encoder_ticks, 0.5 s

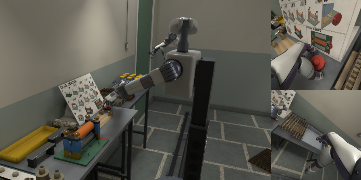R joints 2 70 52 130 87 -112 26, 340 -423 395, 0 0 -100, 100 0 0, 96, tips 15 -12 123, 21 106 124, 4 106 125, -13 107 122, -28 104 102. L joints 59 -6 -83 58 21 -95 134, 619 -44 22, 24 -12 -96, -45 -89 0, 70, tips 15 -5 124, 24 -89 126, 6 -89 125, -10 -41 66, -21 -39 60. Torso joints 779. Base. Camera -241 1412 701, 37 -88 -30, -91 -40 4
2073,2848,2635,3532,3038,776,2345,96,15,-12,123,21,106,124,4,106,125,-13,107,122,-28,104,102,2721,1979,1102,2707,2287,965,3572,70,15,-5,124,24,-89,126,6,-89,125,-10,-41,66,-21,-39,60,779,0,0,2048

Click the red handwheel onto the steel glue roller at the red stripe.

2073,2847,2635,3532,3037,776,2345,96,15,-12,123,21,106,124,4,106,125,-13,107,122,-28,104,102,2741,1981,1059,2703,2330,979,3596,69,15,-5,124,23,-90,125,6,-89,125,-10,-41,66,-21,-39,60,780,0,0,2048
